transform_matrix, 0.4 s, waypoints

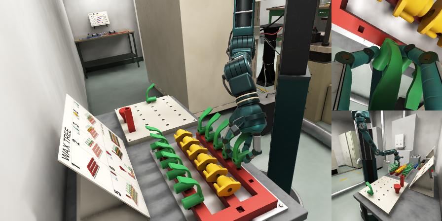R 13 482 936, 11 8 -99, 72 -69 3, 34, tips 0 -23 154, 22 13 154, -24 14 154. Base. Camera -58 1035 1369, 43 -78 -44, -90 -43 -13
matrix: 0.681 0.723 0.111 0.013 0.720 -0.690 0.079 0.482 0.134 0.026 -0.991 0.936; gripper: 0.034; thumb: 0.000 -0.023 0.154; index: 0.022 0.013 0.154; middle: -0.024 0.014 0.154
base: 0.000 0.000 0.000

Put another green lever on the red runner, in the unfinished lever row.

matrix: 0.686 0.717 0.119 0.012 0.711 -0.696 0.095 0.482 0.151 0.020 -0.988 0.926; gripper: 0.020; thumb: 0.000 -0.007 0.147; index: 0.015 0.009 0.152; middle: -0.018 0.010 0.153
